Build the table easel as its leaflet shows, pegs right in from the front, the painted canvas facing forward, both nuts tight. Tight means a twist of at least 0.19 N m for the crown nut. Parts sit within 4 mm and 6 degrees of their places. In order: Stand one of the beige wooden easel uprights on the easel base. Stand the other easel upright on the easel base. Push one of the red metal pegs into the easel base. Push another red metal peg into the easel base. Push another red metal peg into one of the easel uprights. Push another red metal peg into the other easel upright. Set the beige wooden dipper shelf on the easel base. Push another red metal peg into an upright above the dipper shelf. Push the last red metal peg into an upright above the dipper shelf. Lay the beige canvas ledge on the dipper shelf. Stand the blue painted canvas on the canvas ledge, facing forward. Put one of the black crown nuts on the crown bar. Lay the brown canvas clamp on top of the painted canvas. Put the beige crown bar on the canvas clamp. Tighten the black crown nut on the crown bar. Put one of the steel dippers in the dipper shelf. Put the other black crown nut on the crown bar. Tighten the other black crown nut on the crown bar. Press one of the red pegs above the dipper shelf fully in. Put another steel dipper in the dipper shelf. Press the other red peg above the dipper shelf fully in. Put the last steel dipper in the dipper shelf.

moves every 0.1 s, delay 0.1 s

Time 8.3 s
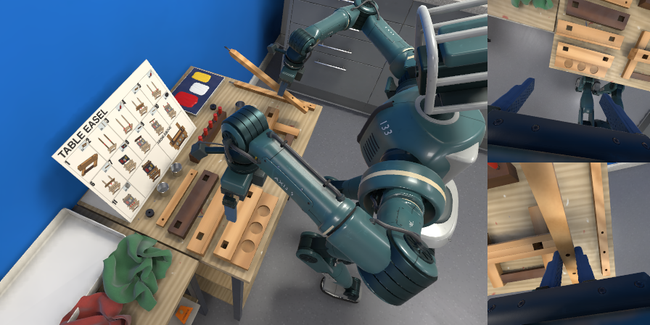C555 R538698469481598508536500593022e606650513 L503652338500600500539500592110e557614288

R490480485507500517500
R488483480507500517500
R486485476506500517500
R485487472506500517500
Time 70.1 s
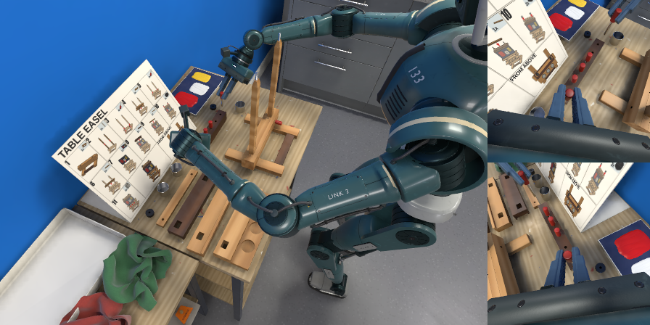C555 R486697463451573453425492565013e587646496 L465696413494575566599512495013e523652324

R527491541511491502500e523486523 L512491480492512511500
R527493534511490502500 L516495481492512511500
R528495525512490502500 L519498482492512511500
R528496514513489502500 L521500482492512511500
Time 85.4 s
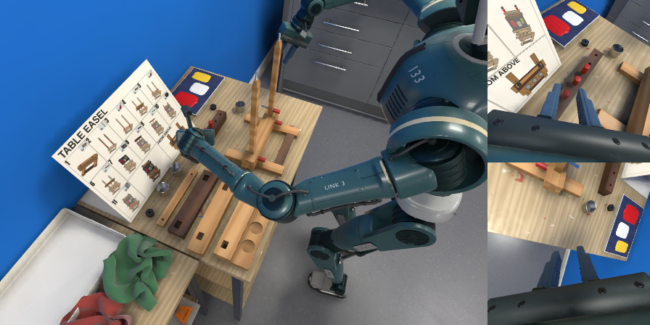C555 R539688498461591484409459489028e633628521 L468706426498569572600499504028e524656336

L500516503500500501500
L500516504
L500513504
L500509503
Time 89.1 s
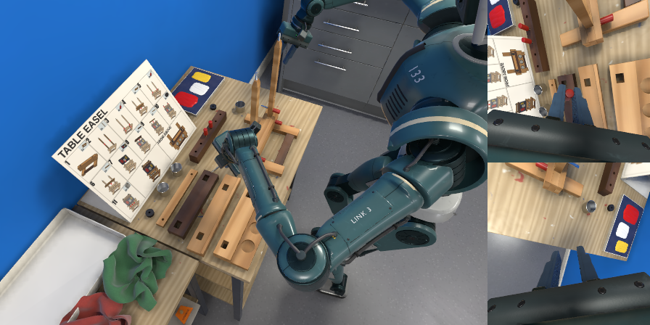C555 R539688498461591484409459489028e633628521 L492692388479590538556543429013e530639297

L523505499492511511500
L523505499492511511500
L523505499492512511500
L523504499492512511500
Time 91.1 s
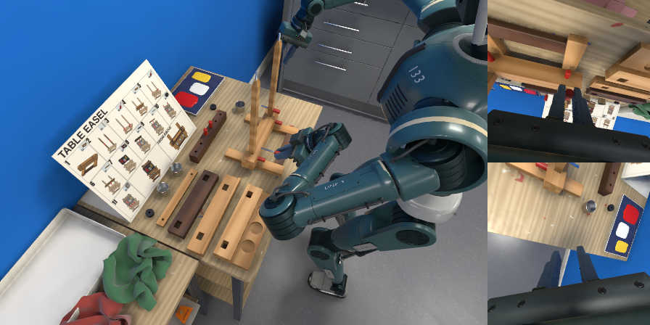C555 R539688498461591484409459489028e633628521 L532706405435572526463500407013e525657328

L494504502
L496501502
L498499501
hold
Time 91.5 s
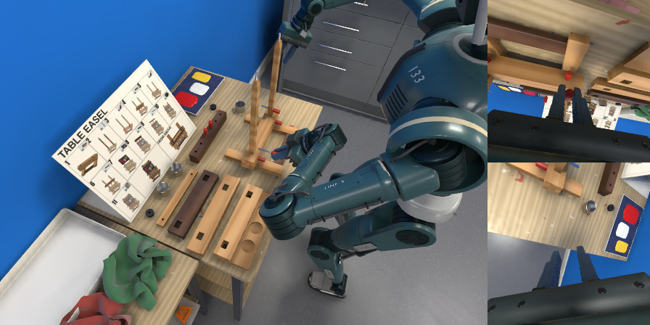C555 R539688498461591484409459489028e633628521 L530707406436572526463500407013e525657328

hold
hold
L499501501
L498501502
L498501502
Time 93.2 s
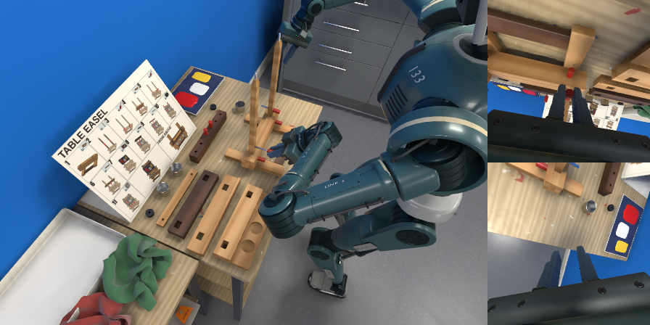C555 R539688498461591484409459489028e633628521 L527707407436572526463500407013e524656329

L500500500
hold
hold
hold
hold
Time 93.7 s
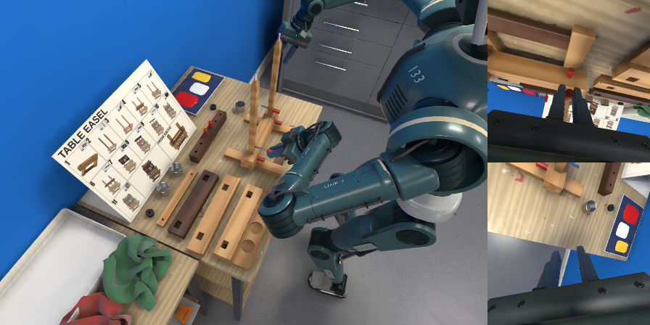C555 R539688498461591484409459489028e633628521 L526707408436572526463500407013e524656329

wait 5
L499500500
L499499500
L498499500
L498500501
hold
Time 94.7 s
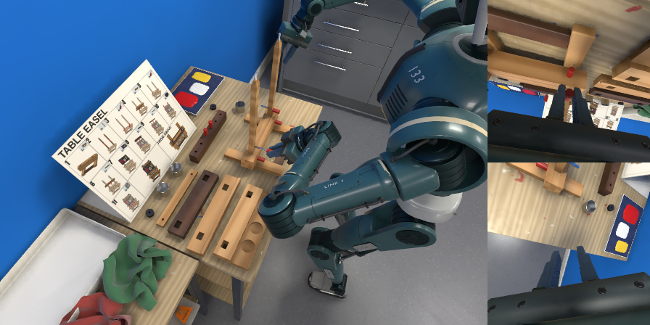C555 R539688498461591484409459489028e633628521 L526707408436572526463500407013e524656329

hold
L499500500
L499500501
hold
hold
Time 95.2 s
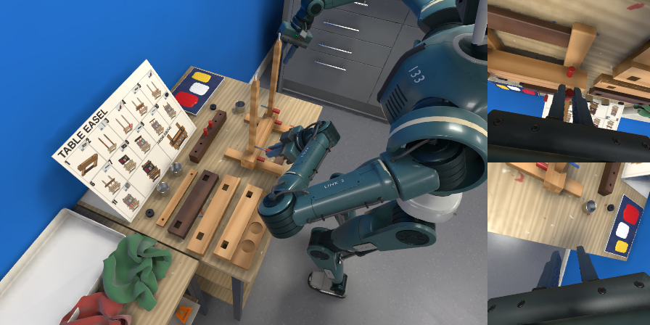C555 R539688498461591484409459489028e633628521 L525707408436572526463500407013e524656329

hold
L500500500500501501500
hold
hold
hold
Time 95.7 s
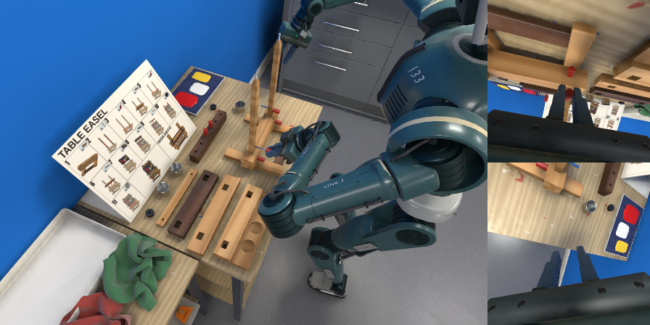C555 R539688498461591484409459489028e633628521 L525707408435572526462500407013e524656329

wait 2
L499500501
L497500501
L496500501
L495500502
L495500502
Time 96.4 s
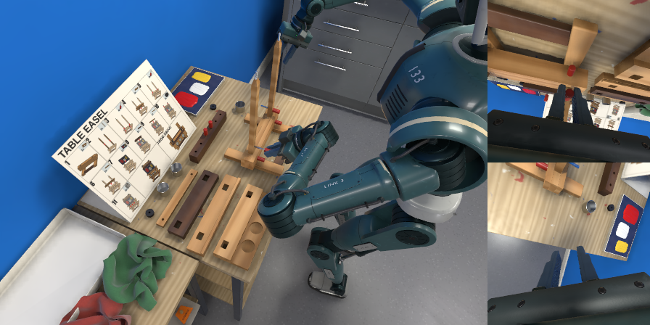C555 R539688498461591484409459489028e633628521 L524707408435572526462500407013e524656329

L495500502
L496500502
L496500502
L495500502
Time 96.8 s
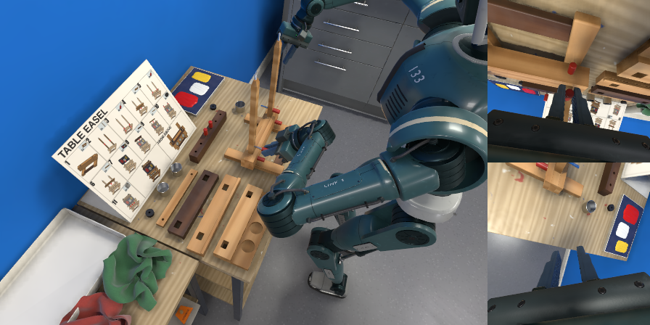C555 R539688498461591484409459489028e633628521 L522707409435572526462499407013e524655329

L495500502
L495500502
L495500502
L495500502
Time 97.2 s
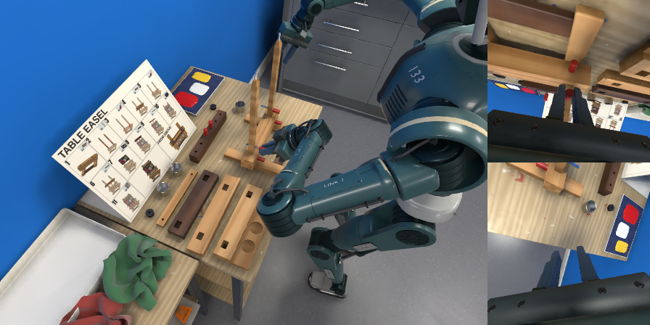C555 R539688498461591484409459489028e633628521 L520707410435572526462500407013e523654329

L496500502
L496500502
L495500502
L495500502
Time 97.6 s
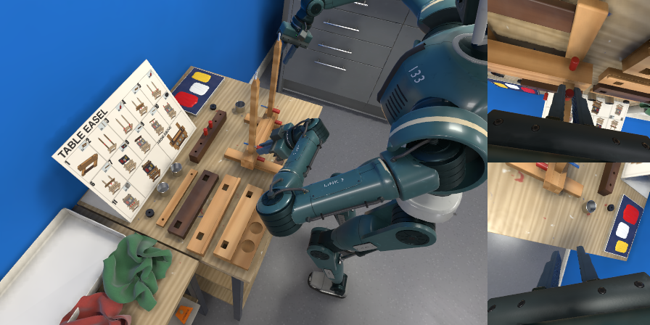C555 R539688498461591484409459489028e633628521 L518707411435572526462500407013e523654329

L496499502
L497499501
hold
L498500500
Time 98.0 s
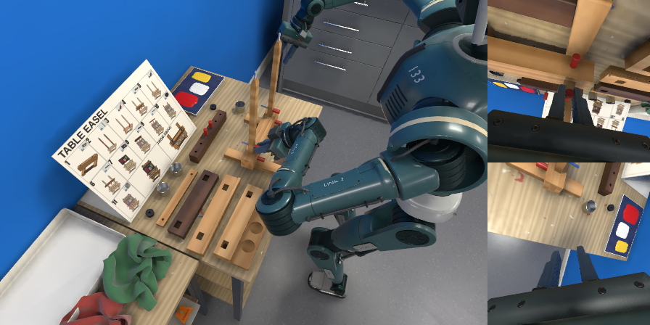C555 R539688498461591484409459489028e633628521 L516707412435572526462500407013e523653329

hold
hold
hold
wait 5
L500500500500500500515
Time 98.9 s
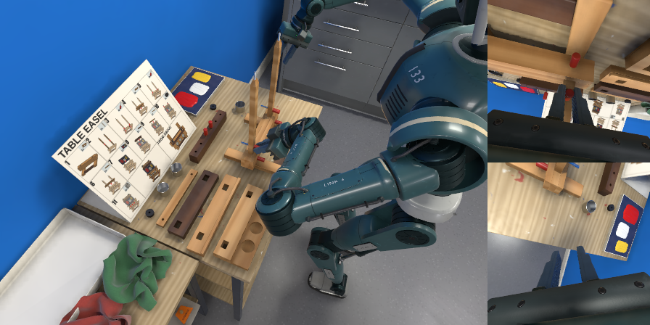C555 R539688498461591484409459489028e633628521 L516707412435572526462500407013e523653329

hold
hold
hold
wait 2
L503497499
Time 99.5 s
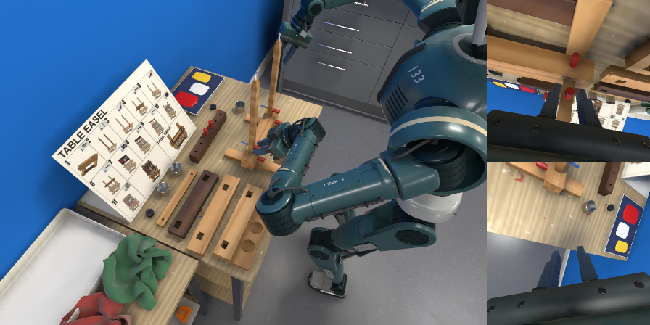C555 R539688498461591484409459489028e633628521 L516707412435572526462500407028e523653329

L507494497500500499504
L512489494501499499500
L514486490501497499509
L511487485501494497500
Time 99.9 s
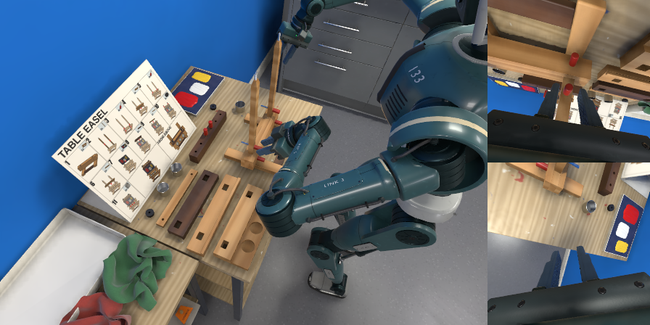C555 R539688498461591484409459489028e633628521 L520704410436572526463501407036e523653328

L506489481501491495506
L502491477502487493500
L499492475503485492505
L497492474504484492500
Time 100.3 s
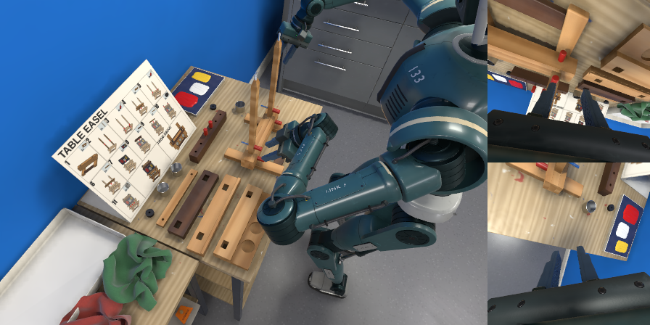C555 R539688498461591484409459489028e633628521 L522699401439577518478506403047e523652324

L497492474504484491506
L498493475503484491500
L499493475503484492500
L498495476503484492500
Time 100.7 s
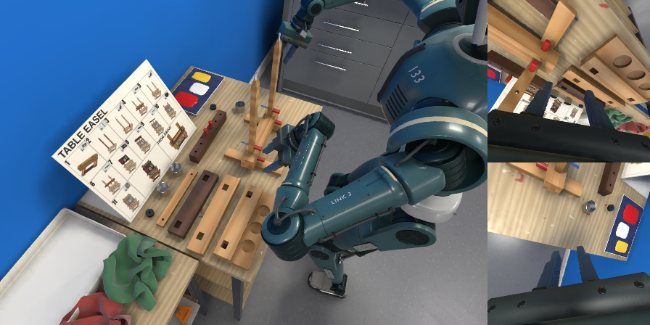C555 R539688498461591484409459489028e633628521 L521696390446584509503513401054e525651315

L496497477503484491504
L494500479503484491500
L492504482503484491500
L490507484504484492500
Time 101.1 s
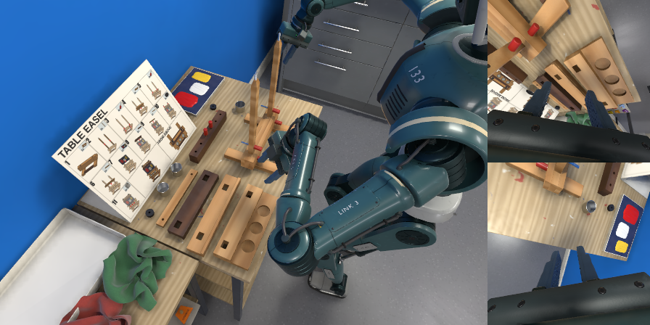C555 R539688498461591484409459489028e633628521 L519695380456590501529515405058e528648307

L489509486504484492504
L490510486503485491500
L490510487503485491500
L489509487504484492500
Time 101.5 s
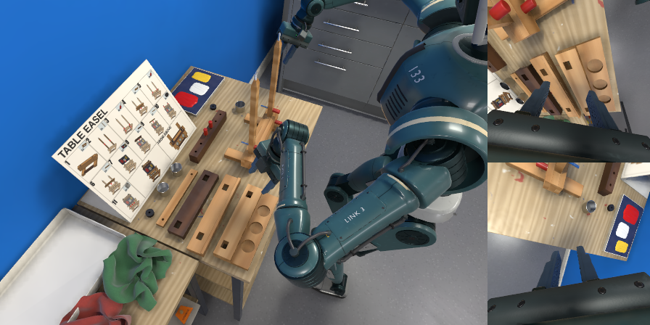C555 R539688498461591484409459489028e633628521 L514699373470595497555515418062e531647300

L489510487503484492503
L489509487503484492500
L490509487504484491500
L490509487504484491500
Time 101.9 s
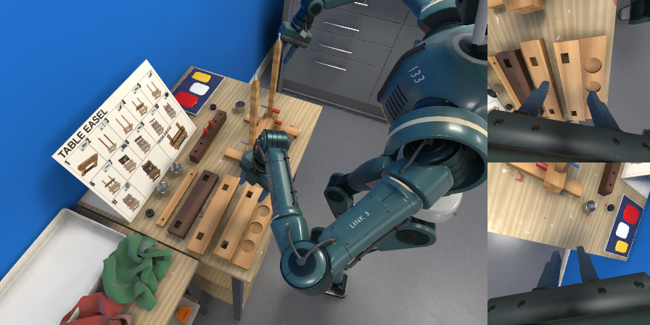C555 R539688498461591484409459489028e633628521 L509703368483599496575510434065e533646296

L490508487503485492503
L491509488503485492500
L492511489503486493500
L494513491502489494500
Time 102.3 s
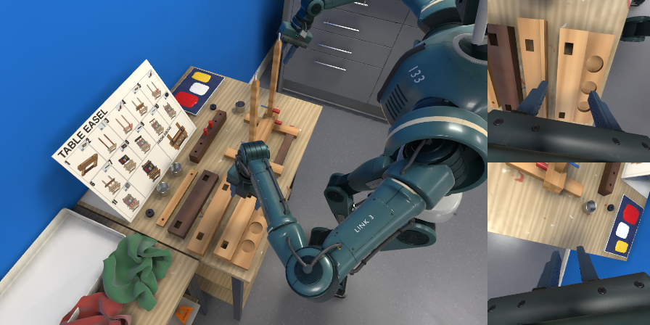C555 R539688498461591484409459489028e633628521 L505707362496600499588503453068e535646293

L495515494502493496500
L497517497
L499517500
L500513501500500500500e499502503
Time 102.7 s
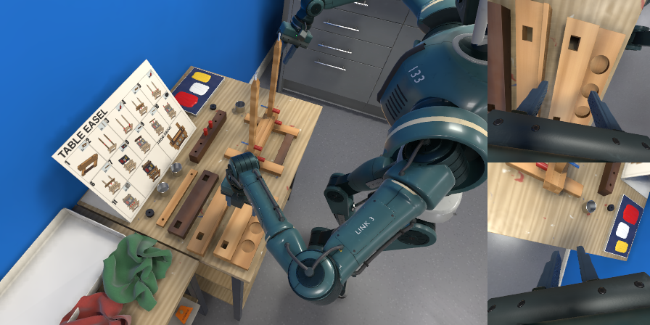C555 R539688498461591484409459489028e633628521 L504713361500600500591500459068e536648293

L500508501
L499504500
hold
hold
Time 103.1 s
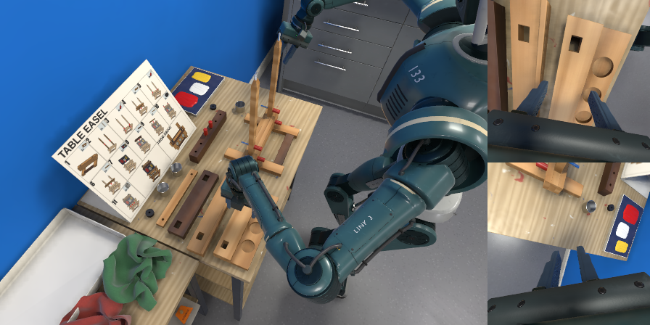C555 R539688498461591484409459489028e633628521 L503717361500600500591500459068e536648294

hold
L500502500500500500503
L501506500
L501512500
L501515500500500500495
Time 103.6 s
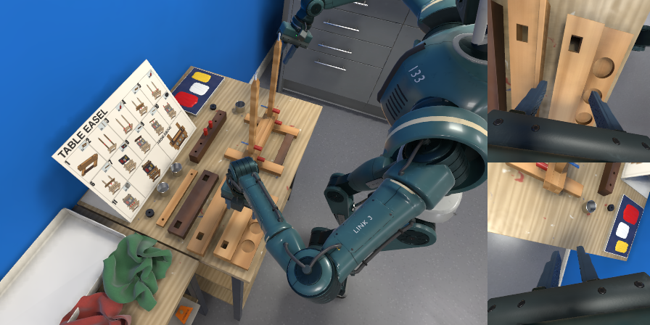C555 R539688498461591484409459489028e633628521 L504718361500600500591500459071e536649294

L500514500
L500512500
L500508500
L500505500
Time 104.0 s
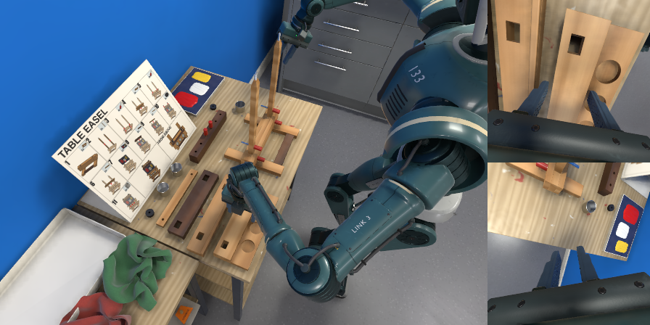C555 R539688498461591484409459489028e633628521 L504724361500600500591500459066e536651295

hold
hold
L500499500500500500460
L500499500500500500460
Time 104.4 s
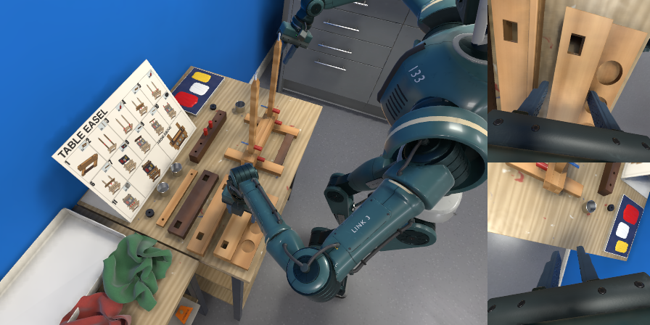C555 R539688498461591484409459489028e633628521 L504725361500600500591500459063e536652295

L500500500500500500460
L500500500500500500460
L500500500500500500490
L500500500500500500490
L500500500500500500490
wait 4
L500496500
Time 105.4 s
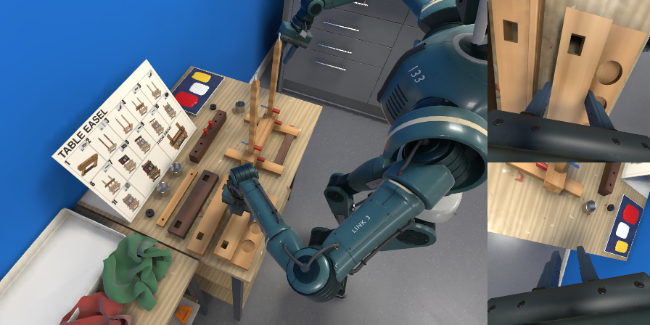C555 R539688498461591484409459489028e633628521 L504725361500600500591500459054e536652295

L500492500
L499483501
L499476501
L498468503
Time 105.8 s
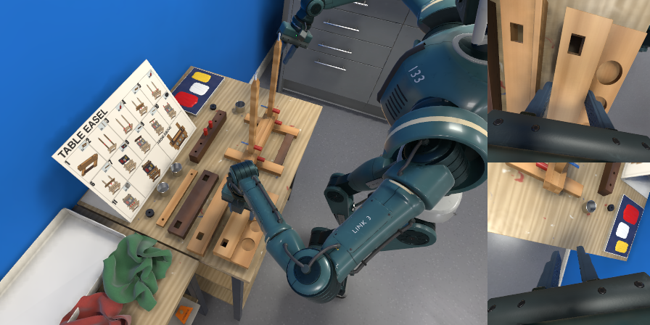C555 R539688498461591484409459489028e633628521 L504720361500600501591500459054e536650295

L497463505
L497459508
L497457510500499500500
L497457511
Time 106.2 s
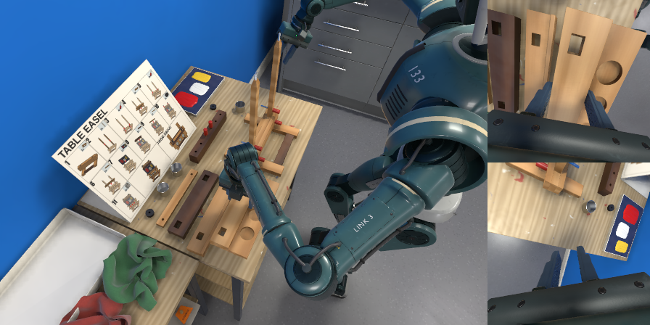C555 R539688498461591484409459489028e633628521 L502704364500600501591501460054e534646294

L497457512
L497456512
L497456512499499500500
L498456512e487485514
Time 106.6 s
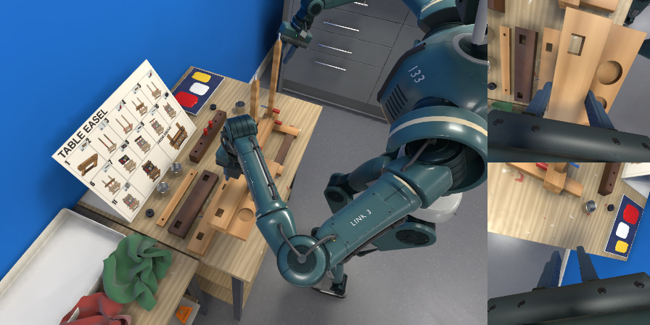C555 R539688498461591484409459489028e633628521 L501685369500600500592501460054e530642298

L497456512e486479513
L497456512e487471511
L497456511e489464509
L498455511e491460508
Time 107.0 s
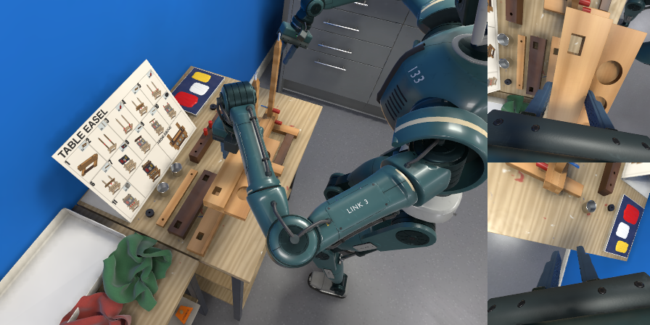C555 R539688498461591484409459489028e633628521 L500666374500600500592500461054e524633304

Re501503500 L500456510e493460509
L501456509e496460510
L502455509e499459508
L502456508e502458508
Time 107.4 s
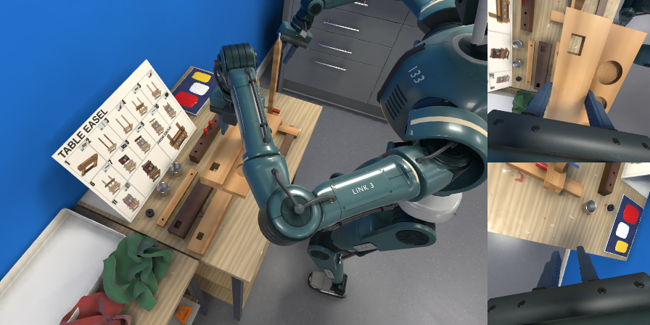C555 R539688498461591484409459489028e633628521 L500648378500600500592500461054e521616308

L501455508e503461510
L502458511e504465513
L503462515e505466516
L506470522e504470520
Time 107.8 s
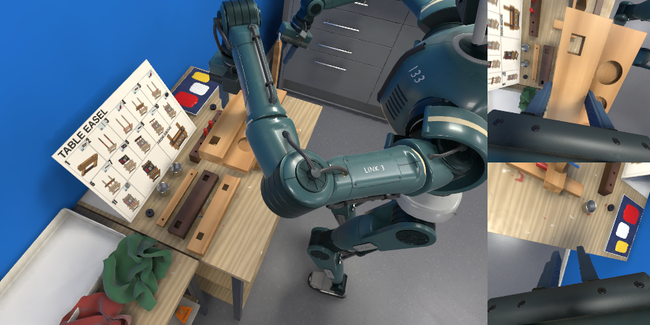C555 R539689498461591484409459489028e633628521 L501630382500600500592500461054e522599313

L511477528e501478525
L514486534e499486529
L516492539500500500500e498490533
L517496541e498491534
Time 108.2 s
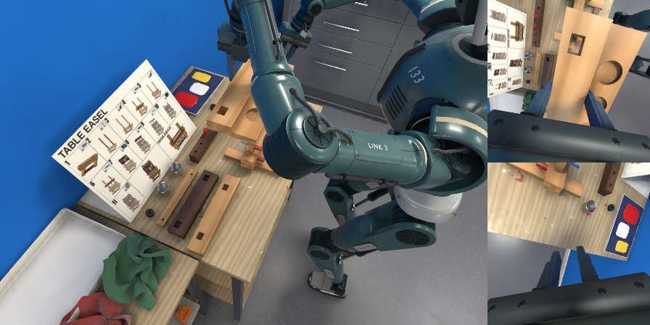C555 R539688498461591484409459489028e633628521 L506621395500600500592500461054e523589323

L517499541e500493535
L517499541e502494536
L517498541e504494538
L518498541e506495538
